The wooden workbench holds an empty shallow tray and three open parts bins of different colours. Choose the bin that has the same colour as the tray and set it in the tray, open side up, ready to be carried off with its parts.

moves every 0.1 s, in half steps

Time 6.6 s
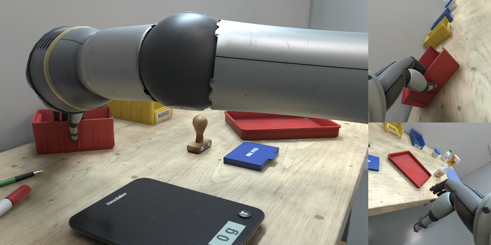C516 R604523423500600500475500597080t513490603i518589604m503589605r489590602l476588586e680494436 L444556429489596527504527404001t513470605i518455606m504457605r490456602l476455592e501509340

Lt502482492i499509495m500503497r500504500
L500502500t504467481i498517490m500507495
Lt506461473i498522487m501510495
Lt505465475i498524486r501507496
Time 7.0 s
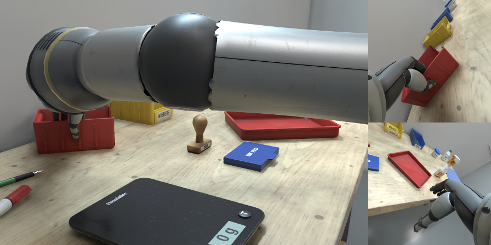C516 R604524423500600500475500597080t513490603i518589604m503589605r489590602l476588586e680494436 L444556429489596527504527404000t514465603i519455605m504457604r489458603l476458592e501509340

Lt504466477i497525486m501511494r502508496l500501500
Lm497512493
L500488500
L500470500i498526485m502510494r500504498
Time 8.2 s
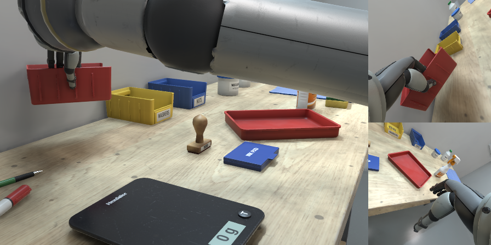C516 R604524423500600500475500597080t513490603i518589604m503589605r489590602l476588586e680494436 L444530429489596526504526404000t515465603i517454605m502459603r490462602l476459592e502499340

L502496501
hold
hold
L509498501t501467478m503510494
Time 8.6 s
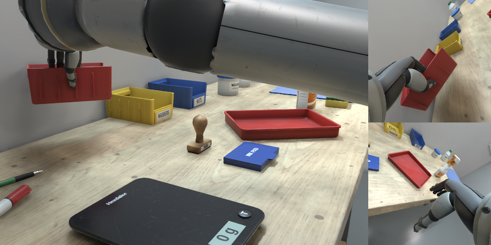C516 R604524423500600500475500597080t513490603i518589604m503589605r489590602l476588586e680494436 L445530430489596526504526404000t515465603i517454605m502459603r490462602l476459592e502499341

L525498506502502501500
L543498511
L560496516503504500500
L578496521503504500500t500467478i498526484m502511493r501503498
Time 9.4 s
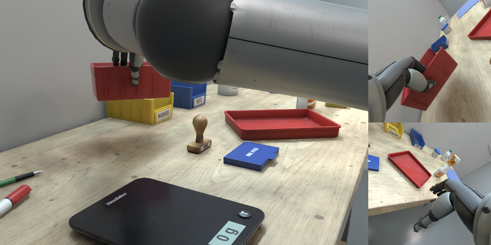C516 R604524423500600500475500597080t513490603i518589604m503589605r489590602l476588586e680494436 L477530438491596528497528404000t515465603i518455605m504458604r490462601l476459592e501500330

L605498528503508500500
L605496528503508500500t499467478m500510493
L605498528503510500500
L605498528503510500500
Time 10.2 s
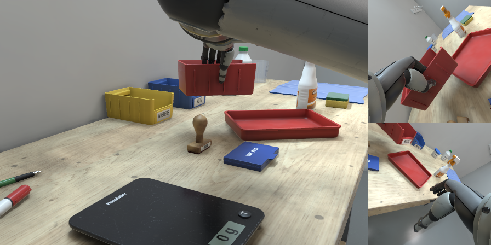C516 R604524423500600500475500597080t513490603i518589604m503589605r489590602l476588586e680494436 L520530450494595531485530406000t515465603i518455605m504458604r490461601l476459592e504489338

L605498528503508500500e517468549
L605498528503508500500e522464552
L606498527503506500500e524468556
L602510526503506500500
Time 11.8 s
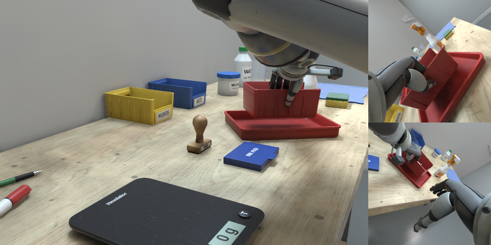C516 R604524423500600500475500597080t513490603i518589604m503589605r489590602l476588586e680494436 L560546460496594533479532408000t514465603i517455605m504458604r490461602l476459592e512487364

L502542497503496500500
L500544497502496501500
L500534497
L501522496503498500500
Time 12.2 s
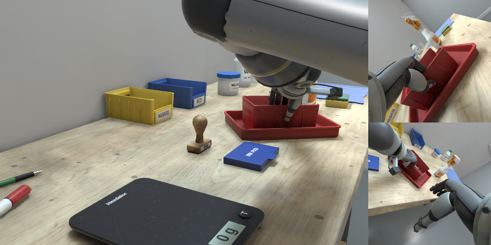C516 R604524423500600500475500597080t513490603i518589604m503589605r489590602l476588586e680494436 L560555460496594534481533407000t514465603i517455605m504458604r490461602l476459592e511493366

L501510498
hold
Li498526484m500512492
hold
L500504500499500502500t499475486i499520489m500509494r501503499
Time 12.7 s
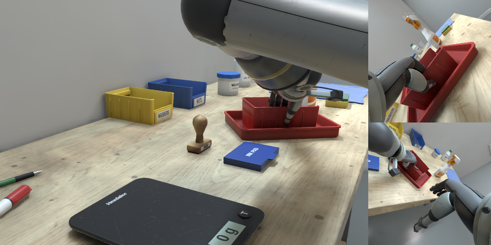C516 R604524423500600500475500597080t513490603i518589604m503589605r489590602l476588586e680494436 L560555460496594534482533407000t514465603i517455605m504458604r490461602l476459592e510495366

L500506500t498491496i500507497m500503498r500501500
L500506500500500500500t500501500i500499500m501500500r500499500
Lm500499500l500499500
L500504500t499501500l500498500
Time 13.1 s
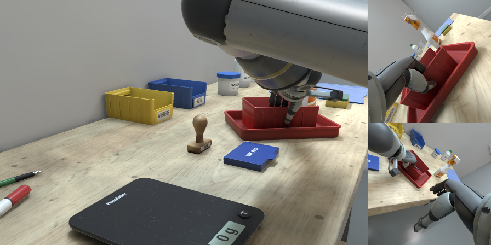C516 R604524423500600500475500597080t513490603i518589604m503589605r489590602l476588586e680494436 L560555460495594534482533407000t515467603i518453606m504457604r490460602l476459592e510494366

L500488500i500500499m500499500r500499500
L500468500t500502500i500498500m500497500r500497500l500496500
L500442500t499506500i500493499m500492500r500491500l500494500
L500422500t499511500i500490500m500489501r500485501l500487500
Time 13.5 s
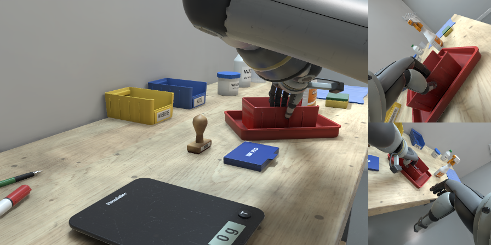C516 R604524423500600500475500597080t513490603i518589604m503589605r489590602l476588586e680494436 L560551460496594534482533407003t514469604i517452605m504455604r490458602l477455592e511490364

L500408500t499513500i500489500m500487501r500483500l500484500e511448478
L500404500t499512501i500489501m499487501r500489500l499485500
L500410500t500511500i500489500m499488500r500490500l500487500
L502422501t500511500i500489500m499488500r500488500l501487500
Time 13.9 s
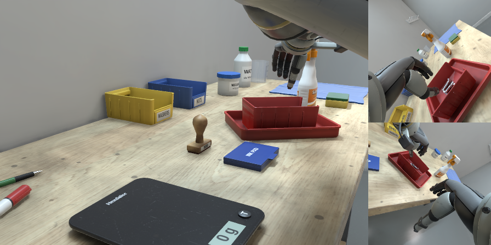C516 R604523423500600500475500597080t513490603i518589604m503589605r489590602l476588586e680494436 L560529460496594534482533407035t513485604i518437606m503437605r490440602l476436592e514479360

L502444501t500511500i500489500m500488500r500487500l501488499
L500462500t500512500i500489500m500488500r500486500l501489498
L500480500t500512500i500489500m500489500r500487500l500491497
Lt500512500i500489500m500489500r500488500l500491496
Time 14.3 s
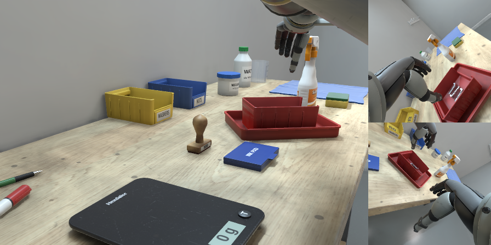C516 R604524423500600500475500597080t513490603i518589604m503589605r489590602l476588586e680494436 L560521460495594534482533407063t513499604i518423606m503423605r490423602l477421590e515474358

L500500500t500511499i500492500m500489500r500491500l499492496
Lt500508499i500492499m500491500r500491500l499493496
hold
hold
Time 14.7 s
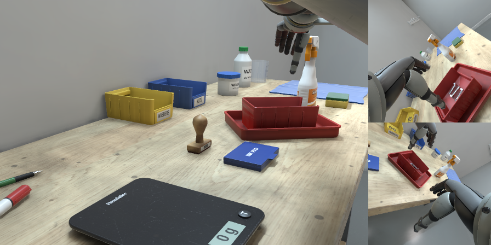C516 R604524423500600500475500597080t513490603i518589604m503589605r489590602l476588586e680494436 L560521460495594534482533407080t513510603i518413605m503412605r490412603l477415587e515474358

hold
hold
hold
hold
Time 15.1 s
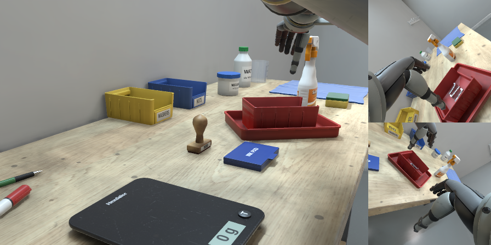C516 R604524423500600500475500597080t513490603i518589604m503589605r489590602l476588586e680494436 L560521460495594534482533407080t513511603i518413605m503410605r489410602l477414587e515474358

hold
hold
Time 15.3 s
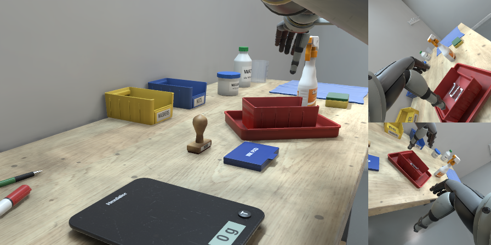C516 R604524423500600500475500597080t513490603i518589604m503589605r489590602l476588586e680494436 L560521460495594534482533407080t513511603i518413605m503410605r489410602l477414587e515474358

hold
hold
hold
hold
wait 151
done
